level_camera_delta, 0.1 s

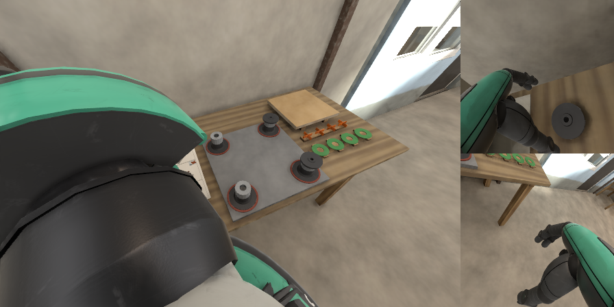R 504 372 -113, 0 100 1, 46 -1 89, 84, tips 15 -3 124, 24 96 125, 6 96 125, -10 40 66, -22 39 59. L -520 460 445, 0 100 0, 75 0 67, 96, tips 15 12 123, 24 -106 124, 7 -106 125, -10 -41 66, -22 -40 59. Base. Head 52 48. Camera 589, -3 76 64, 100 5 0

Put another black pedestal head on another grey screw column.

R500500500500500500501t500500500i500500500m500501500r500500499l500500500 L500527500500500500500i500500500m500500500r500500500l500500500 B500500500
